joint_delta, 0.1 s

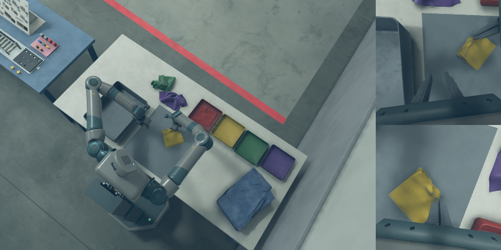R joints 97 7 -124 89 102 -58 -22, 586 9 815, -4 -1 -100, 99 13 -5, 3. L joints 101 48 -112 135 84 -70 94, 438 194 914, 2 -9 -100, 13 -99 9, 40. Torso joints 702. Base. Camera -25 -415 2976, 30 16 -94, 58 -81 5

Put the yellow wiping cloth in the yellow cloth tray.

R499501508491520484483502 B500500500
